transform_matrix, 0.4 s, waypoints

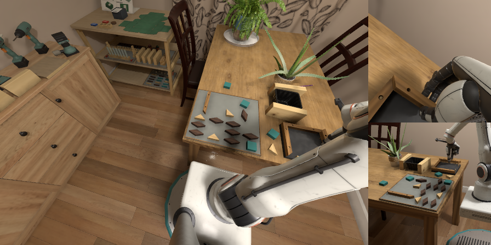R 437 -476 60, 1 -1 -100, 4 -100 1, 16, tips 21 48 177, 33 85 178, 9 84 178, -14 61 79, -31 60 72. Base. Camera 7 173 669, 50 14 -85, 27 -96 0
matrix: 0.999 0.040 0.012 0.437 0.040 -0.999 -0.005 -0.476 0.012 0.006 -1.000 0.060; gripper: 0.016; thumb: 0.021 0.048 0.177; index: 0.033 0.085 0.178; middle: 0.009 0.084 0.178; ring: -0.014 0.061 0.079; little: -0.031 0.060 0.072
base: 0.000 0.000 0.000

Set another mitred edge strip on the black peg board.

matrix: 0.999 0.037 0.002 0.438 0.037 -0.999 -0.017 -0.476 0.002 0.017 -1.000 0.058; gripper: 0.001; thumb: 0.022 0.072 0.169; index: 0.032 0.073 0.174; middle: 0.008 0.071 0.172; ring: -0.014 0.062 0.079; little: -0.031 0.059 0.072
